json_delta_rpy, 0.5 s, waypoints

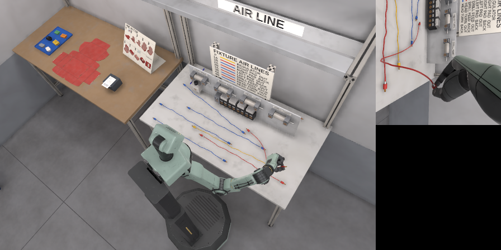R 538 -343 250, 51 -49 -71, 69 72 0, 0, tips 18 41 149, 22 67 150, 8 53 78, -13 51 69. Base. Camera -129 -599 1925, 24 46 -86, 73 -67 -15

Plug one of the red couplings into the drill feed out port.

{"arm": {"position": {"x": 21.2, "y": 64.6, "z": -14.6}, "rotation": {"roll": 0.4, "pitch": 0.2, "yaw": 14.8}, "thumb": {"thumb_x": 1.0, "thumb_y": 6.0, "thumb_z": -1.0}, "index": {"index_x": 1.0, "index_y": -6.0, "index_z": -1.9}, "middle": {"middle_x": 0.0, "middle_y": 0.4, "middle_z": -0.6}, "ring": {"ring_x": 0.0, "ring_y": 0.2, "ring_z": -0.6}}}
